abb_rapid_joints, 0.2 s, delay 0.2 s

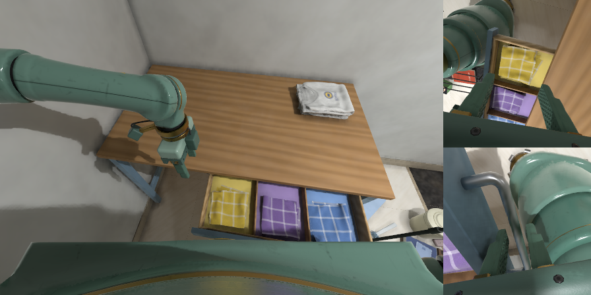R joints 12 55 -91 111 18 -52 21, 110 -218 733, 8 20 -98, -99 15 -5, 25. L joints 94 33 -107 119 114 -83 10, 334 89 1032, -12 -10 -99, 98 -16 -11, 60. Torso joints 439. Base. Head 0 57. Camera 106 0 1463, 54 0 -84, 0 -100 0
T_ROB_R: MoveAbsJ [12.1,55.3,-91.3,111.4,17.7,-52.2,21.4], vmax, fine, tool0;
T_ROB_R: g_MoveTo 24.9;
T_ROB_L: MoveAbsJ [93.6,32.7,-106.6,119.0,114.1,-83.2,10.1], vmax, fine, tool0;
T_ROB_L: g_MoveTo 59.8;
Set_torso [438.8];
Set_base [0.0,0.0,0.0];
Set_head [-0.1,57.1];

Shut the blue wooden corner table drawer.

T_ROB_R: MoveAbsJ [11.8,54.9,-91.2,110.6,17.1,-51.7,21.4], vmax, fine, tool0;
Set_base [0.0,0.1,0.0];
